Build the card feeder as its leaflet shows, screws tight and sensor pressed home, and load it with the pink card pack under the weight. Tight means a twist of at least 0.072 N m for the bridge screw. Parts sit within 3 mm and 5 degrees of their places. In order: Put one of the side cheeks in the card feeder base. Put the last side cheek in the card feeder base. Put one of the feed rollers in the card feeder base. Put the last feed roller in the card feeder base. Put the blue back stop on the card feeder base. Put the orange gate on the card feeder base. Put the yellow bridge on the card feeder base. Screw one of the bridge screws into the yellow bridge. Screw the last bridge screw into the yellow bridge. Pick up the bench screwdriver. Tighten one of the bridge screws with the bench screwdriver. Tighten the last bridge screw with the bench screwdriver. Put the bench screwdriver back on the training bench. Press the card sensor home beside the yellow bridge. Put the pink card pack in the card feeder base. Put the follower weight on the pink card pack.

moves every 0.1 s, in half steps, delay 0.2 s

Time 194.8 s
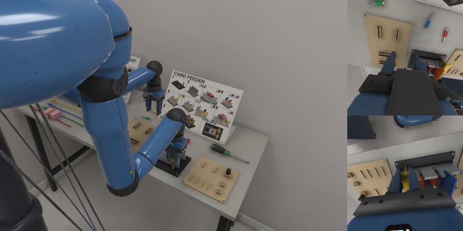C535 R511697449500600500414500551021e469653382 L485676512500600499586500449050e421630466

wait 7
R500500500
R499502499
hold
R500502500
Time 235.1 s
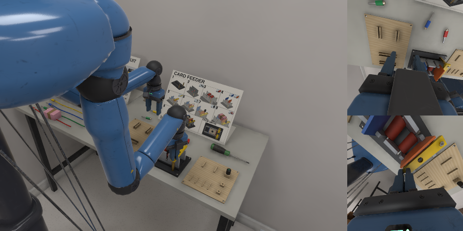C535 R511694450500600500596500529008e470652384 L485676512500600499586500449050e421630466

R499500499500550500500
R499500499500526500500
R499500499500508500500
hold
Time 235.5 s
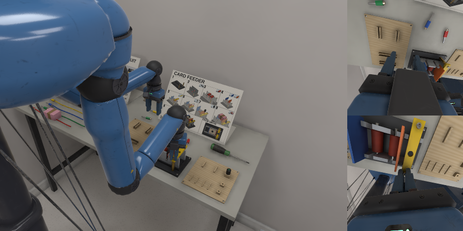C535 R511694450500600500599500483008e470652384 L485676512500600499586500449050e421630466

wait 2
R499498499
R499496499
R499494499
hold
R499492499
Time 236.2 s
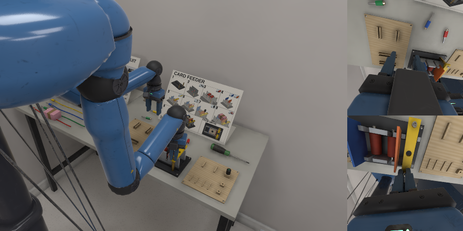C535 R511694450500600500598500482008e469652383 L485676512500600499586500449050e421630466

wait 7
R499496499500500500514
R499500499500500500506
hold
hold
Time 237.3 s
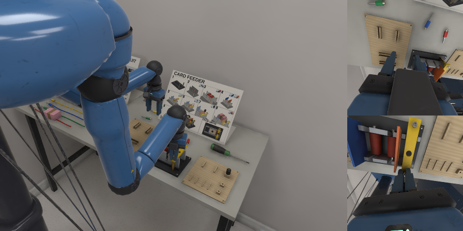C535 R511694450500600500598500482008e470652384 L485676512500600499586500449050e421629466

hold
hold
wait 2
R500494500 L501496499500496500506
R500486500 L504494498500492500500
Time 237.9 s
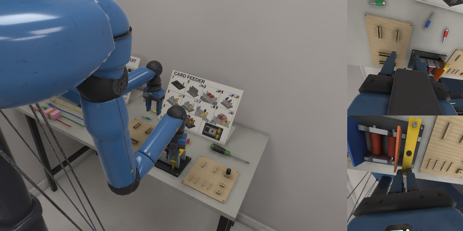C535 R511694450500600500598500482014e470652384 L485676512500600499586500449050e421630466

R501476499 L507492495500484500500
R504470501500500500532 L510490495500478500500
R519474506500492500500 L514486494500472500500
R533482511500484500500 L515482492500466500500
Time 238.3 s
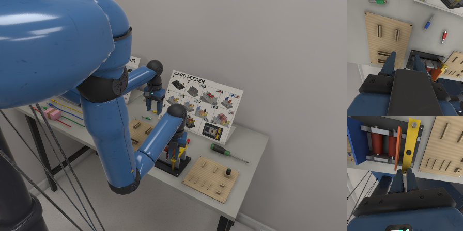C535 R511691450500600500598500482014e470652385 L486675512500600499590500457056e422629466

R542490514499480501500 L518482492500464500500
R548494516500480500500 L518484492500464500500
R549496515500478500500 L517484491500464500500
R550494513500478500500 L515482492500464500500
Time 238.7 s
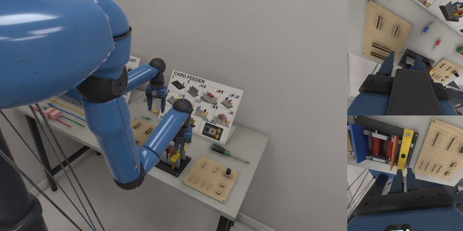C535 R519687452500600500600500494021e475651391 L490671510500600499598500481056e425627466

R547494513500480500500 L515482492500464500500
R547494513501480499500 L517482491500464500500
R546494515501478499500 L517482491500466500500
R543492518499478499500 L517482491500464500500
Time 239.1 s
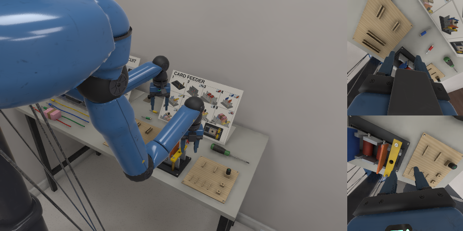C535 R529686456499600500600501510046e482649396 L493668508500600499600500509056e428624466

R541492521499478499500 L517484491500464500500
R539492522500478500500 L518484492500466500500
R539492522500478500500 L517482494500464500500
R538490521501480499500 L515482492500464500500
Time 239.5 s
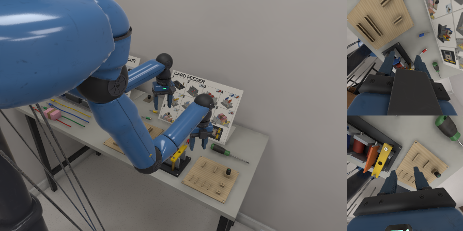C535 R539685460500600500596500527046e489645403 L497664506500600499593500536056e431621466

R538490521501480499500 L517484491500464500500
R538490521500478500500 L517482491500464500500
R538490521500478500500 L517482491500464500500
R538492521500478500500 L517484491500464500500
